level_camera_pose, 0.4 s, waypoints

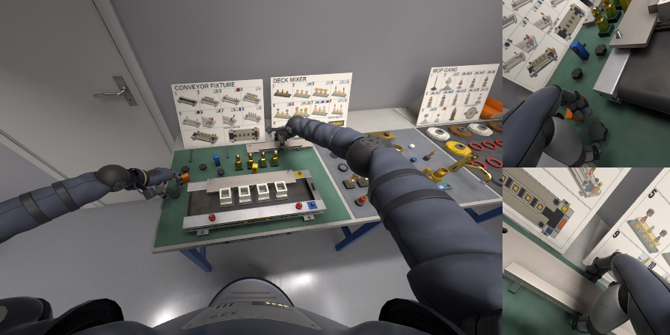R 143 583 638, 0 100 0, -14 0 99, 53, tips 15 13 125, 24 81 125, 7 81 125, -10 40 63, -21 40 57. L -304 555 349, 0 100 0, -48 0 -88, 44, tips 15 -17 124, 24 -76 125, 6 -76 125, -10 -40 66, -22 -39 59. Base. Head 0 50. Camera 602, 0 77 64, 100 0 0
R536646409500600500486500599053t500500500i500500500m500500500r500500500l500500500 L424639337500600500452500412044t500500500i500500500m500500500r500500500l500500500 B500500500 E500500

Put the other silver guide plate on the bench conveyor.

R535633407500600500477500597038t503539489i498479497m499479495r500500495l501501497 Lt500499500
